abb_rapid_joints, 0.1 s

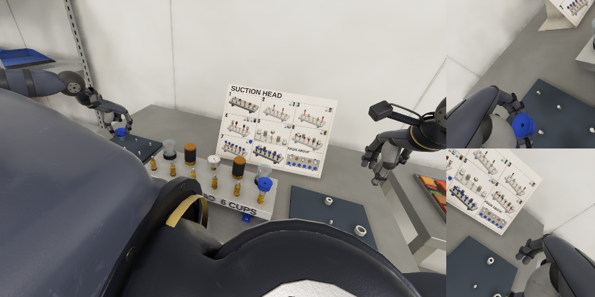R joints 123 89 -114 112 78 -65 26, 490 -442 207, 0 0 -100, 100 -2 0, 52, tips 15 13 124, 24 80 126, 6 80 126, -10 40 66, -21 39 60. L joints 78 73 -88 101 80 -45 9, 554 358 85, 0 0 -100, -93 36 0, 30, tips 15 -24 124, 24 -69 126, 6 -69 125, -10 -42 57, -22 -40 52. Torso joints 706. Base. Camera 20 -189 489, 81 21 -55, 30 -95 8
T_ROB_R: MoveAbsJ [123.4,89.1,-114.0,111.5,78.3,-64.8,26.3], vmax, fine, tool0;
T_ROB_R: g_MoveTo 51.8;
T_ROB_R: Set_thumb [15.3,13.1,124.3];
T_ROB_R: Set_index [23.7,79.8,125.7];
T_ROB_R: Set_middle [6.1,79.8,125.6];
T_ROB_R: Set_ring [-9.9,40.0,65.8];
T_ROB_R: Set_little [-21.5,39.2,59.9];
T_ROB_L: MoveAbsJ [78.3,73.3,-87.6,100.9,79.6,-45.5,9.2], vmax, fine, tool0;
T_ROB_L: g_MoveTo 29.6;
T_ROB_L: Set_thumb [14.6,-24.0,124.1];
T_ROB_L: Set_index [24.0,-68.6,125.5];
T_ROB_L: Set_middle [6.1,-68.7,125.0];
T_ROB_L: Set_ring [-9.8,-41.8,56.7];
T_ROB_L: Set_little [-21.5,-39.9,51.9];
Set_torso [705.9];
Set_base [0.0,0.0,0.0];

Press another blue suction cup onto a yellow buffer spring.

T_ROB_R: Set_thumb [15.5,12.7,124.3];
T_ROB_R: Set_index [23.7,79.5,125.7];
T_ROB_R: Set_middle [6.1,79.4,125.6];
T_ROB_R: Set_little [-21.7,39.1,59.3];
T_ROB_L: MoveAbsJ [79.3,73.1,-86.8,102.1,79.2,-47.4,10.7], vmax, fine, tool0;
T_ROB_L: g_MoveTo 15.0;
T_ROB_L: Set_thumb [17.2,-43.1,119.1];
T_ROB_L: Set_index [22.6,-58.3,123.2];
T_ROB_L: Set_middle [6.3,-59.3,121.9];
T_ROB_L: Set_ring [-9.9,-41.9,56.2];
T_ROB_L: Set_little [-21.5,-40.8,51.0];
Set_base [0.1,0.0,0.0];
